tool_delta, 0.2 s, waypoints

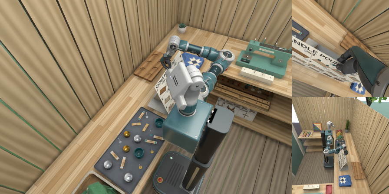R 103 923 953, 32 93 -20, -78 37 50, 0, tips 16 38 125, 26 49 125, 5 50 124, -10 40 63, -21 39 57. Base. Camera 1187, -5 79 61, 100 6 0

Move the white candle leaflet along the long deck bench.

R499482490500500500500t505536481i492484492m500488493r500500498l501501497 B500500500
